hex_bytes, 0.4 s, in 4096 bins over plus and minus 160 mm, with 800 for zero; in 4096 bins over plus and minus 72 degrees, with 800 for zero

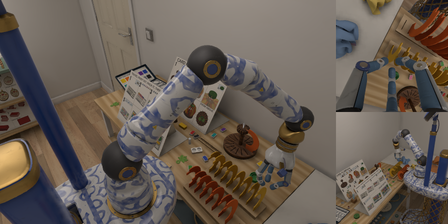R 298 668 461, -21 97 -15, -60 0 80, 20, tips 0 -18 147, 15 9 146, -16 9 146. Base. Camera 821, -4 60 80, 100 6 0

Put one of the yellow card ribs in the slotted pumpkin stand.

7FE7FF80C7FD8037FCDCD800800800800800800800800800800800800
